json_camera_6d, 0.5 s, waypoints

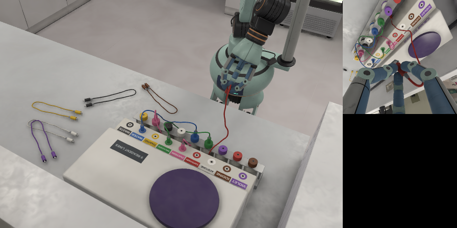R 179 -86 1014, -40 83 39, -25 30 -92, 9, tips 0 -13 146, 12 3 149, -12 3 149. Base. Camera 1027, 1 -71 -70
{"arm": {"position": [0.179, -0.086, 1.014], "rotation": [0.881, 0.464, -0.091, -0.254, 0.304, -0.918], "gripper": 0.009, "thumb": [0.000, -0.013, 0.146], "index": [0.012, 0.003, 0.149], "middle": [-0.012, 0.003, 0.149]}, "base": [0.000, 0.000, 0.000]}

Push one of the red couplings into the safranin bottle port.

{"arm": {"position": [0.176, -0.129, 0.944], "rotation": [0.868, 0.457, -0.196, -0.276, 0.115, -0.954], "gripper": 0.000, "thumb": [0.000, -0.013, 0.146], "index": [-0.001, 0.001, 0.143], "middle": [0.001, 0.002, 0.143]}, "base": [0.000, 0.000, 0.000]}
